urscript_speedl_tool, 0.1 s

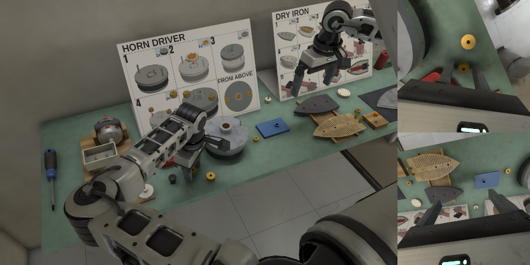R 329 520 656, 0 100 0, -90 0 -43, 110. L -22 661 457, 0 100 0, -44 0 -90, 43. Base. Camera 677, 0 74 67, 100 1 0

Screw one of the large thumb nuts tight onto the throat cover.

speedl(in_tool([0.000, 0.000, 0.000, 0.00, 0.00, 0.00]), a=5) # right
rq_move(0) # right
speedl(in_tool([0.000, 0.000, 0.000, 0.00, 0.00, 0.00]), a=5) # left
rq_move(228) # left
set_base([0.000, 0.000, 0.00])
